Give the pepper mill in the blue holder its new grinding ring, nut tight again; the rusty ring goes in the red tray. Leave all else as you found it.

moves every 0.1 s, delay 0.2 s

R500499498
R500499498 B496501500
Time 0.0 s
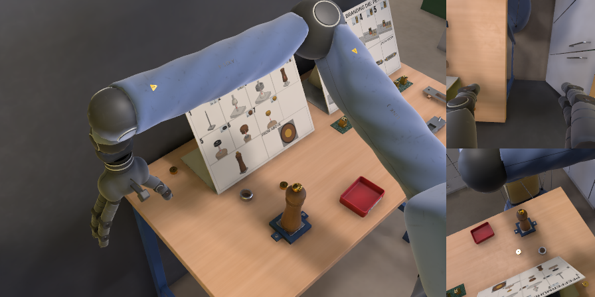C547 R442708392500600500423500436152t500408677i515590678m485590678e542616437

B485505500
B470510500
B457515500
B449517500
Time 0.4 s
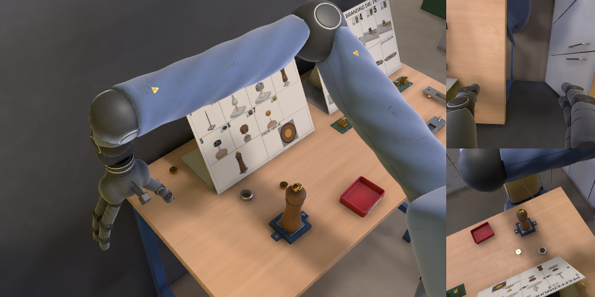C547 R445709386500600499423500436152t500408677i515590678m485590678e544616431

B446518500
B447518500
B454516499
B465512499
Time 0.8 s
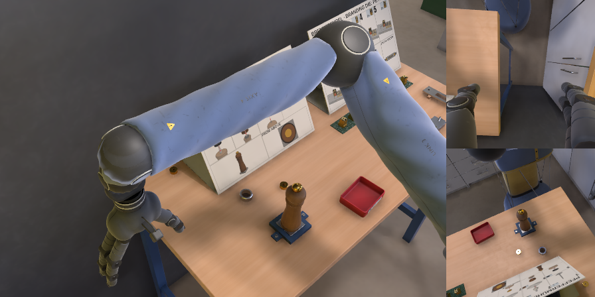C547 R453708363500600500423500436152t500408677i515590678m485590678e552616410

R499500501 B480506500
hold
hold
hold
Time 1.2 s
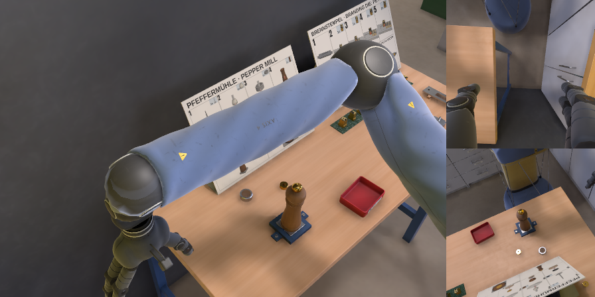C547 R457708354500600500423500436152t500408677i515590678m485590678e556616400

hold
hold
hold
hold
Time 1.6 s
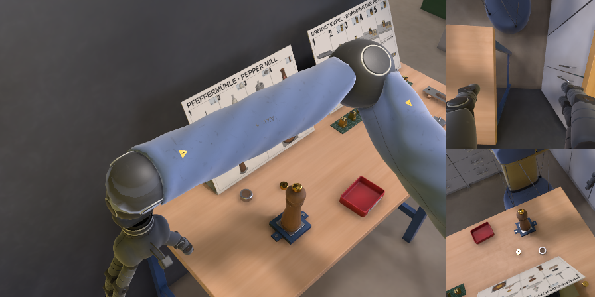C547 R457708355500600500423500436152t500408677i515590678m485590678e556616400

hold
R508491504500503500500t500508500i500492500m500492500e512485498
R518483511500507500500t500512500i500488500m500488500e526468495
R530481519500511500500t500511500i500489500m500489500e540459497
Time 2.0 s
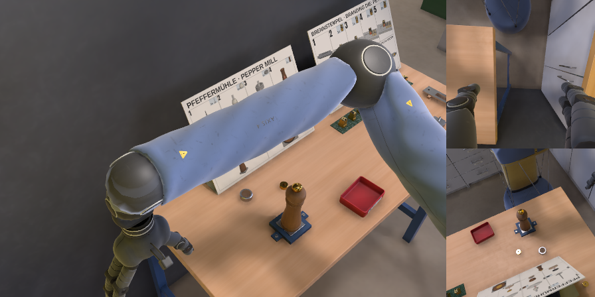C547 R458708356500600500422500438152t500410677i515588678m485588678e558614400

R539485526500515500500t500509499i500490499m500490499e548460499
R543489530500519500500t500507499i500489499m500489499e553462499
R543491530500521500500t500506500i500489500m500489500e551474504
R543493530500523500500t500506500i500488500m500488500e547490515
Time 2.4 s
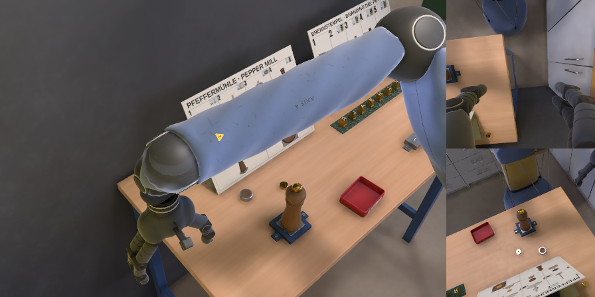C547 R473701366500600500411500455126t500424677i515572678m485572678e578596399

R543495530500524500500t500507500i500487500m500487500e546493516
R544496531499525499500t500508500i500488500m500488500e546491511
R544495529500526499500t500508500i500488500m500488500e545496513
R544496529500526499500t500509500i500488500m500488500e544505518
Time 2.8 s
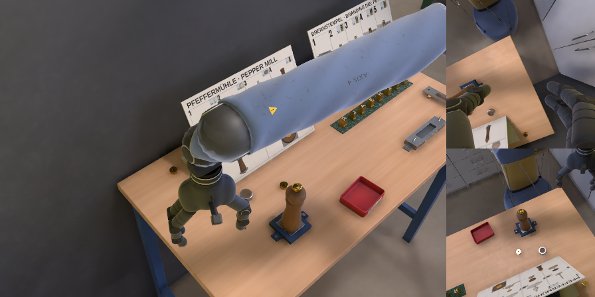C547 R491699380499600500401499489103t500432677i515558678m485558678e599591404

R543497530500526499500t500509500i500488500m500488500e544509519
R543499530500525499500t500510500i500488500m500488500e544502510
R543499529500524499500t500510500i500488500m500488500e545496502
R543498529501523499500t500510500i500488500m500488500e545499503
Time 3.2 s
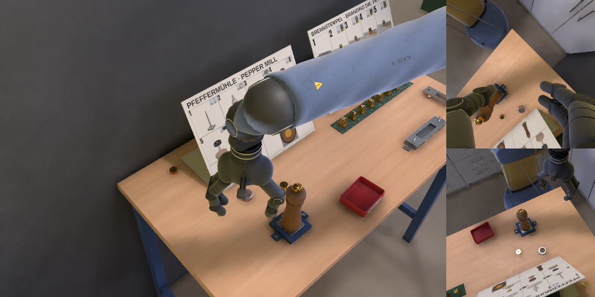C547 R510699393500600499404500527078t500443677i515544678m485544678e619592410

R544499529501521499500t500511500i500495500m500495500e544507509
R543501530500519499500t500512500i500495500m500495500e543512511
R541502529500517499500t500512500e541513509
R533504523501512499500t500501500i500499500m500499500e532511507
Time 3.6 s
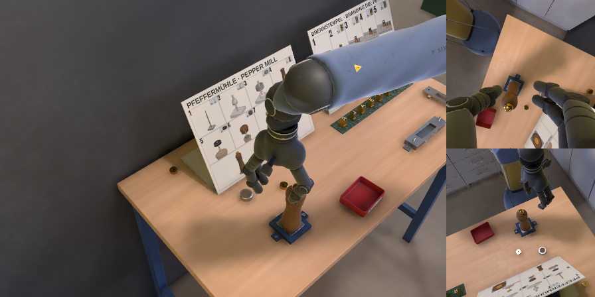C547 R529699406499600499417500556055t500456677i515534678m485534678e639594413

R524504515501507499500t500507499i500493499m500493499e522509505
R512502506501503499500t500504500i500499500m500499500
R503500501t500505500
Rt500504499i500499499m500499499
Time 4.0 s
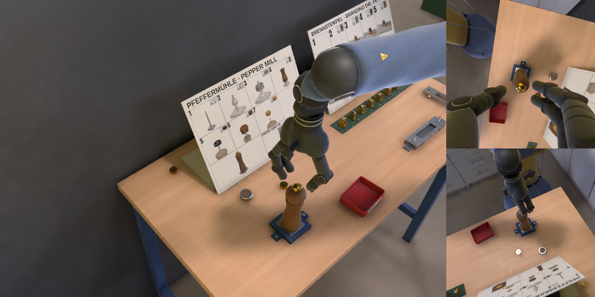C547 R540701414500600500425500566042t500464676i515529678m485529678e649598415

Rt500502500i500502500m500502500
R500498498500500500500t500501500
hold
R501503499500501500500t500501500i500499500m500499500
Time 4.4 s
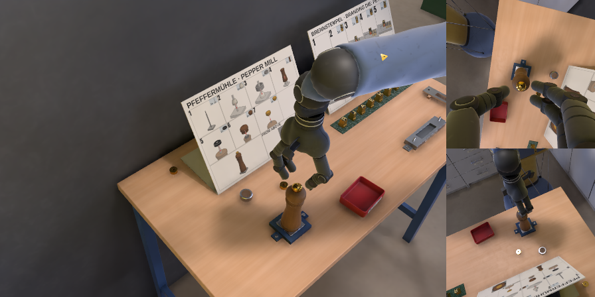C547 R540701414500600500425500566041t500467676i515531678m485531678e649598415

R502512501t500506498i500495499m500495499
R502518502500501500500t500502500i500498500m500498500
R502520500t500508498i500495499m500495499
R501517499t500498501i500501501m500501501e499508507
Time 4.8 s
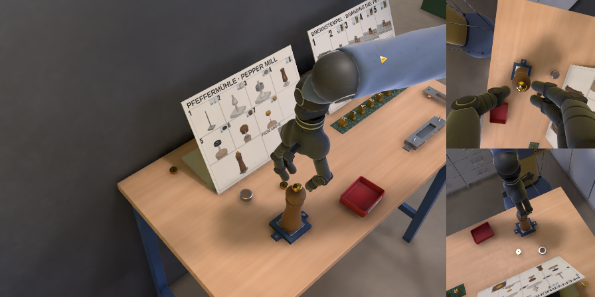C547 R540705415500600500425500567035t500471675i515528677m485528677e649600417

R500513498
R500507498
hold
R500499499
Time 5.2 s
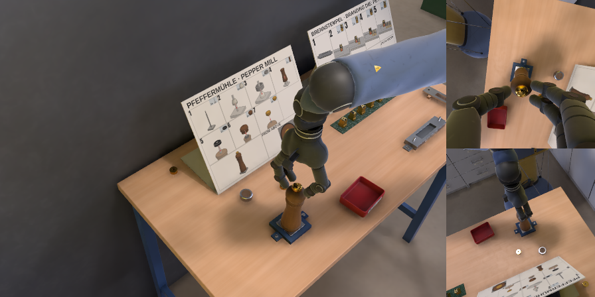C547 R540712415500600500426500567037t500469676i515529678m485529678e648602419

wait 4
R500497497
hold
hold
R499499498
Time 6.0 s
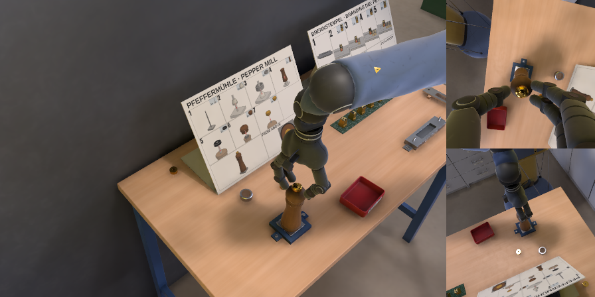C547 R541711415500600500426500567037t500469676i515529678m485529678e649602419

hold
Rt500502500i500497500m500497500
Rt500510500i500489500m500489500
R500499499500499500500t500511500i500488500m500488500
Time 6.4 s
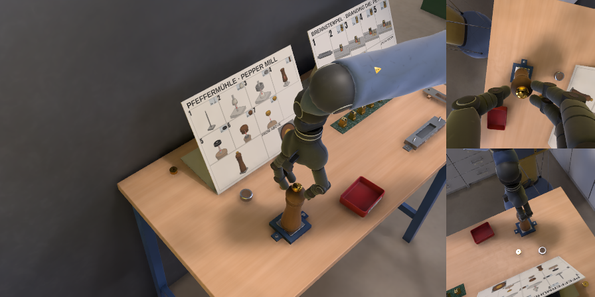C547 R540711415500600500426500567037t500469676i515529678m485529678e648602419

R500500499t500511500i500488500m500488500
Rt500502499i500497499m500497499
Rt500510496i500492497m500491497
Rt500520491i500484493m500484493
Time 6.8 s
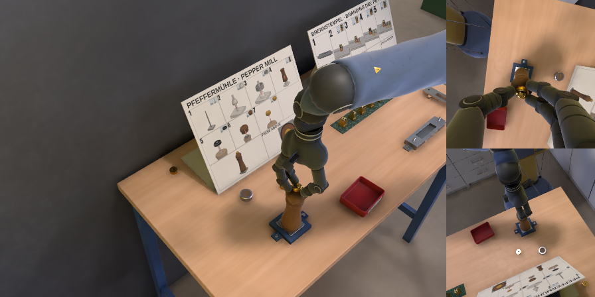C547 R540712415500600500425500566016t500479677i515518679m485518679e648603419

R500499498t500525488i500480491m500480491
Rt500527487i500479491m500480491
Rt500519491i500485494m500486495
R499499499500498499500t500516493i500488496m500488496
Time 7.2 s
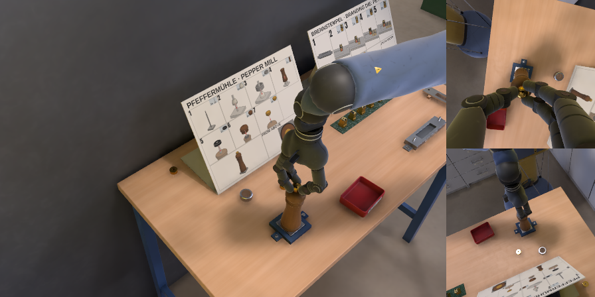C547 R540712415500600500425500566004t500486674i515512676m485512675e649603419

R500499499500484500500t500519491i500486494m500486494
R500500499500465500500t500522489i500483492m500483492e501497497
R500500500500454500500t500522489
R500500500500451500500i500483492e499494496
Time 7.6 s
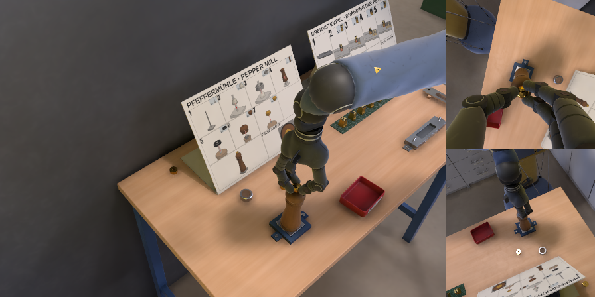C547 R541711415500600500411500546006t500485674i515513676m485513676e649602418

R500500500500451500500
R500500500500451500500e500494496
R499500500500450500500
R499500499500450500500e499494495
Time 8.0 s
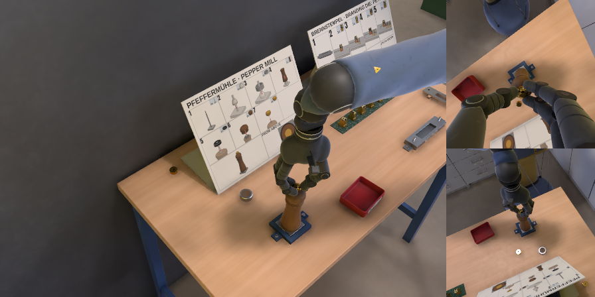C547 R541711415500600500403500478008t500484674i515514677m485515676e648598416

R499500499500451500500
R498500499500451501500e499494495
R499501499500450501500
R499501499500450500500e498494495
